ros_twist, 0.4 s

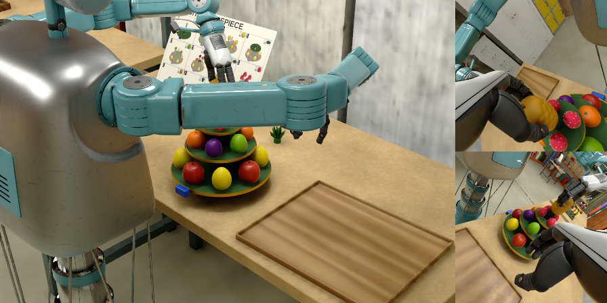R 483 -310 1083, -1 0 -100, -21 98 0, 42, tips 15 18 124, 21 75 126, 4 75 125. L 443 -55 1139, 0 -1 -100, 34 94 -1, 47, tips 15 -15 124, 21 -77 125, 4 -77 125. Base. Camera -697 -1176 1897, 62 60 -51, 69 -73 -2

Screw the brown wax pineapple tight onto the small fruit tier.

right_twist: {linear: {x: 0.000, y: 0.000, z: 0.000}, angular: {x: 0.00, y: 0.00, z: 0.00}}
right_gripper: {position: 0.042}
right_thumb: {thumb_x: 0.000, thumb_y: 0.000, thumb_z: 0.000}
right_index: {index_x: 0.000, index_y: 0.000, index_z: 0.000}
right_middle: {middle_x: 0.000, middle_y: 0.000, middle_z: 0.000}
left_twist: {linear: {x: 0.001, y: 0.001, z: 0.000}, angular: {x: 0.01, y: 0.01, z: -1.29}}
left_gripper: {position: 0.033}
left_thumb: {thumb_x: 0.000, thumb_y: 0.000, thumb_z: 0.000}
left_index: {index_x: 0.000, index_y: 0.000, index_z: 0.000}
left_middle: {middle_x: 0.000, middle_y: 0.000, middle_z: 0.000}
cmd_vel: {linear: {x: 0.000, y: 0.000}, angular: {z: 0.000}}
